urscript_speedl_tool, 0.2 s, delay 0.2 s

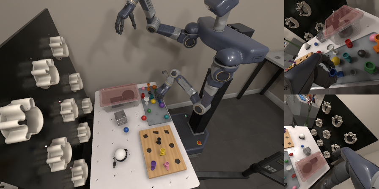R -101 311 897, 0 100 0, -75 0 -66, 96, tips 15 -12 123, 21 106 124, 4 106 125, -13 107 122, -28 104 102. L 123 818 786, 0 100 0, 87 0 50, 21, tips 15 -28 124, 24 -64 125, 6 -63 125, -10 -40 64, -21 -39 58. Base. Camera 881, -2 70 71, 100 3 0

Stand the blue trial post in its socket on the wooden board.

speedl(in_tool([0.000, 0.000, 0.000, 0.00, 0.00, 0.00]), a=5) # right
rq_move(0) # right
set_thumb([0.000, 0.000, 0.000]) # right
set_index([0.000, 0.000, 0.000]) # right
set_middle([0.000, 0.000, 0.000]) # right
set_ring([0.000, 0.000, 0.000]) # right
set_little([0.000, 0.000, 0.000]) # right
speedl(in_tool([-0.045, -0.045, -0.152, 0.00, 0.00, -0.25]), a=5) # left
rq_move(240) # left
set_thumb([0.000, 0.000, 0.000]) # left
set_index([0.000, 0.000, 0.000]) # left
set_middle([0.000, 0.000, 0.000]) # left
set_ring([0.000, 0.000, -0.009]) # left
set_little([0.000, -0.005, -0.009]) # left
set_base([0.000, 0.000, 0.00])
